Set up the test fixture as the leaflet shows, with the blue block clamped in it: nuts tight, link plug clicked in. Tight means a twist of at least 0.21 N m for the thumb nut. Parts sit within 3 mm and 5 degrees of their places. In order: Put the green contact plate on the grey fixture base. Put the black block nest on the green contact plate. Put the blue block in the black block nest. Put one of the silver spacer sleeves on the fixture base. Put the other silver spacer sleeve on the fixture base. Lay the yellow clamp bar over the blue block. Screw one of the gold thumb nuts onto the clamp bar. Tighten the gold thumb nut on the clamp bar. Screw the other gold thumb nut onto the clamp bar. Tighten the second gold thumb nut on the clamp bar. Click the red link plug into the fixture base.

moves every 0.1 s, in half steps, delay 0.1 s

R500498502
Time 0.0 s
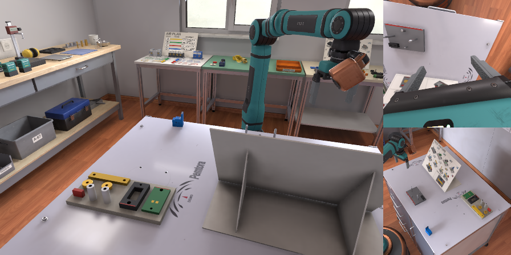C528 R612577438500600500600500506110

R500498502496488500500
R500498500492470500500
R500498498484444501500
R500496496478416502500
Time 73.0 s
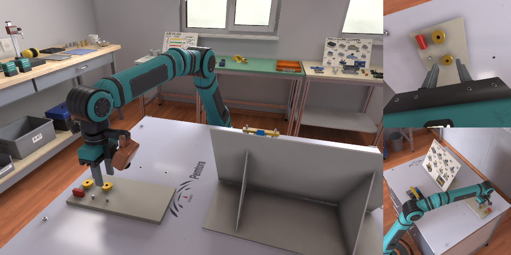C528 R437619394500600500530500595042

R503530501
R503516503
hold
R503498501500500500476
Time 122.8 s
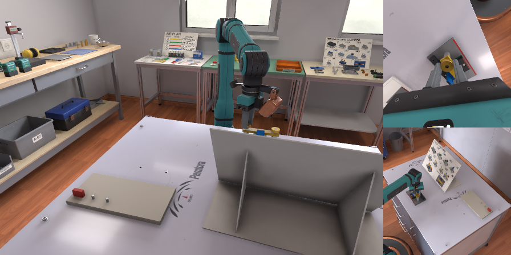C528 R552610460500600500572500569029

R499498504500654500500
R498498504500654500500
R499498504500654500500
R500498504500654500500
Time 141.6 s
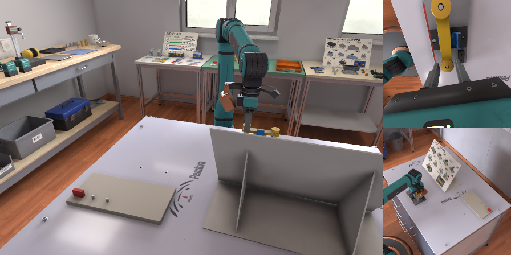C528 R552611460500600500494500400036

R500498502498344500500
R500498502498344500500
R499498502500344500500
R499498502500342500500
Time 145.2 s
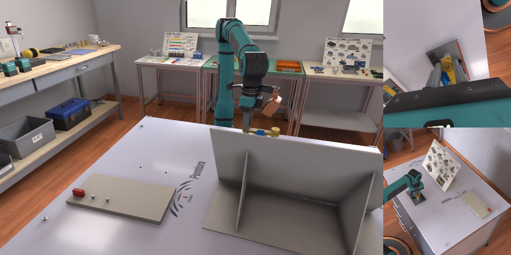C528 R552611460500600500554500584029

R500498503500656500500
R500498503500656500500
R499498502500656500500
R499498502500658500500
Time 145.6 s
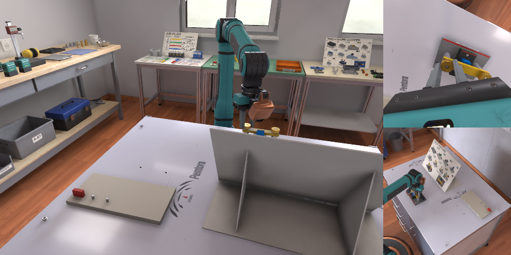C528 R552611460500600500598500518029

R500498502500658500500
R500498502500658500500
R499498503500656500500
R499498503500656500500
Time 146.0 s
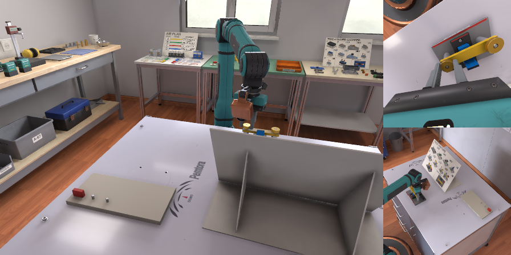C528 R552611460500600500580500440029

R500498503500656500500
R499498502500658500500
R499498502500658500500
R500498502500658500500
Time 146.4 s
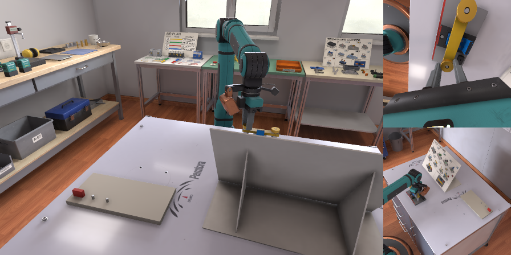C528 R552611460500600500511500401029

R500498502500656500500
R498498502500656500500
R499498503500656500500
R499498503500640500500
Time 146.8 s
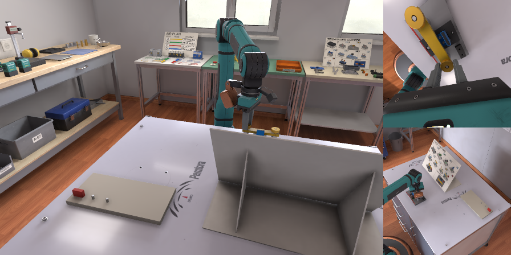C528 R552611460500600500435500424029

R500498503500616500500
R499498502500578500500
R499498502500544500500
R499498502500520500500
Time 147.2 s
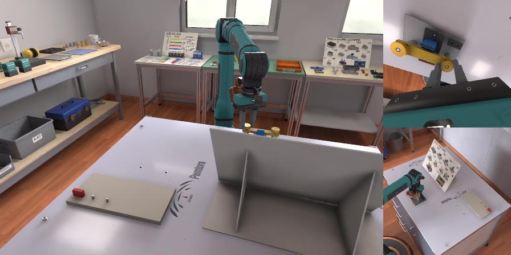C528 R552611460500600500404500473029

hold
hold
hold
R500498502500500500510
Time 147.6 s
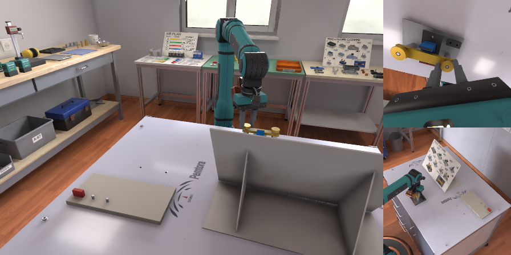C528 R552611460500600500402500478029

R500498502500500500507
hold
R500498502500472500500
R500498502500428500500
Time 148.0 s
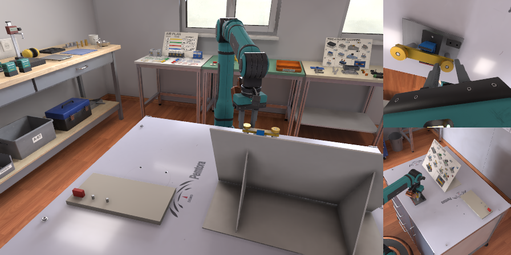C528 R552611460500600500402500478036

R500498502500386500500
R501498503500360500500
R501498503498350499500
R500498503497346500500
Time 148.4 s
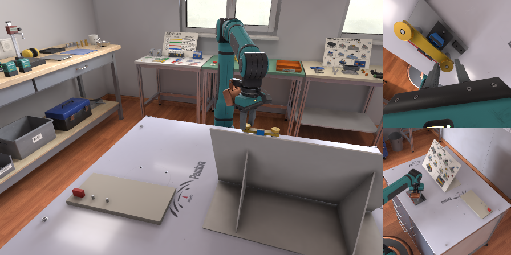C528 R552611460500600501428501430036

R500498503498346501500
R499498503498346501500
R501498502500346500500
R500498502500344500500
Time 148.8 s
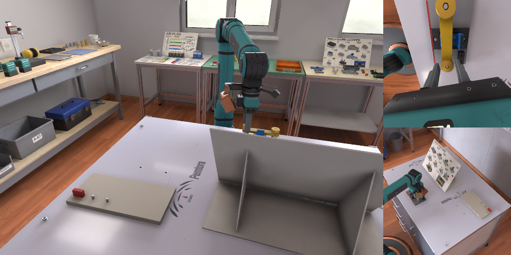C528 R552611460500600500500500400036

R500498502500344500500
R499498502500344500500
R499498502500344500500
R500498503498346499500
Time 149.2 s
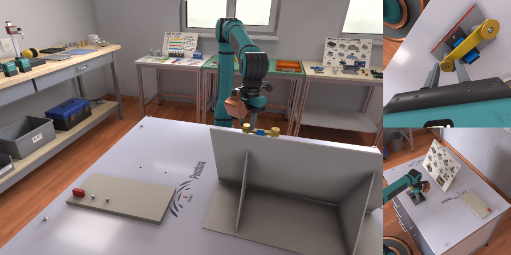C528 R552611460500600500573500431036

R500496503499346498500
R499496503499346498500
R500496502500344500500
R500498502500344500500
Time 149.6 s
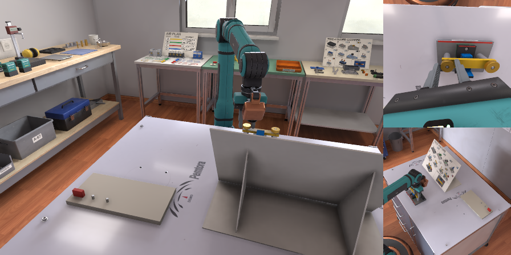C528 R552611460500600500600500505036

R500498502500344500500
R499498502500346500500
R499498502500366500500
R500498503500392500483
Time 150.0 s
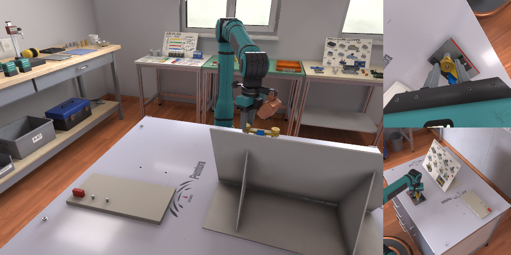C528 R552611460500600500565500576036

R501498502500428500500
hold
R501498502
R501498502499498498500
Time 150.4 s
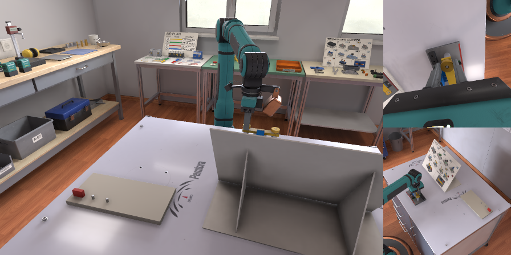C528 R552611460500600500531500595029

R501498502499536498500
R501498502499580498500
R501498502500622500500
R501498502500644500500
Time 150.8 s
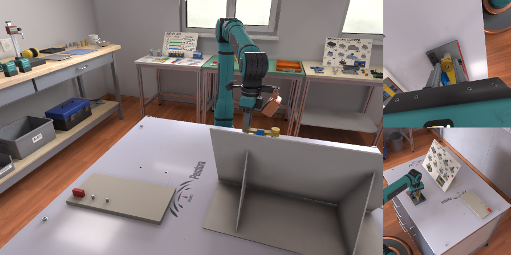C528 R552611460500600500549500587029

R501498502500652500500
R500498503500656500500
R499498502500656500500
R499498502500658500500
